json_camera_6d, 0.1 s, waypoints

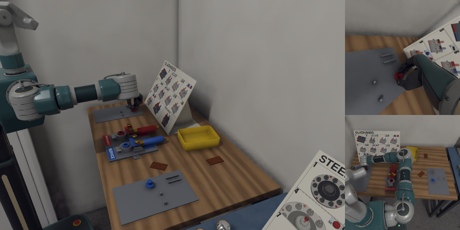R -228 -41 1434, 2 89 45, 51 -40 76, 17, tips 15 29 125, 24 62 126, 6 61 126, -10 40 66, -22 39 59. Base. Camera 1530, -1 -89 -46
{"arm": {"position": [-0.228, -0.041, 1.434], "rotation": [-0.859, -0.217, 0.464, 0.512, -0.398, 0.761], "gripper": 0.017, "thumb": [0.015, 0.029, 0.125], "index": [0.024, 0.062, 0.126], "middle": [0.006, 0.061, 0.126], "ring": [-0.010, 0.040, 0.066], "little": [-0.022, 0.039, 0.059]}, "base": [0.000, 0.000, 0.000]}

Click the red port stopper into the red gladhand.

{"arm": {"position": [-0.227, -0.041, 1.434], "rotation": [-0.859, -0.217, 0.464, 0.512, -0.397, 0.761], "gripper": 0.007, "thumb": [0.015, 0.035, 0.125], "index": [0.024, 0.056, 0.126], "middle": [0.006, 0.056, 0.126], "ring": [-0.010, 0.040, 0.066], "little": [-0.021, 0.039, 0.059]}, "base": [0.000, 0.000, 0.000]}
